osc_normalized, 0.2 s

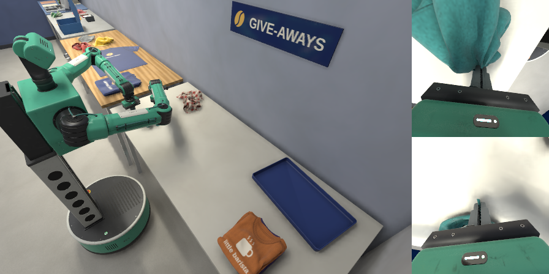R 612 76 40, 0 0 -100, 47 -88 0, 4. L 443 161 38, 0 -1 -100, -100 -4 0, 3. Base. Camera 84 -1107 950, 46 57 -69, 78 -63 0

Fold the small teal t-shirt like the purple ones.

[0.027, -0.085, 0.157, -0.001, -0.001, -0.217, 1.00, 0.019, 0.035, 0.153, -0.004, -0.004, -0.121, 1.00, 0.000, 0.000, 0.000]
